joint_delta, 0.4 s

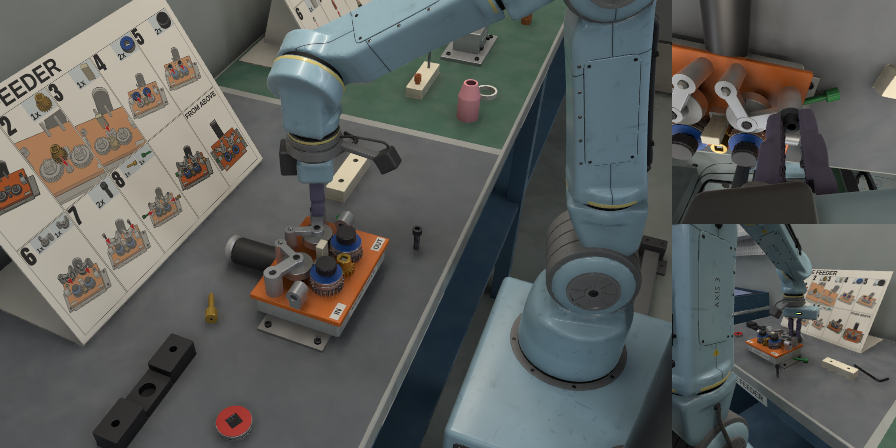R joints -12 4 7 117 -20 70 -24, 403 119 85, 0 0 -100, 41 -91 0, 12. Torso joints 356. Camera 63 773 698, 33 -68 -66, -91 -41 -3

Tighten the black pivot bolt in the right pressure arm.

R482507475493505501946488
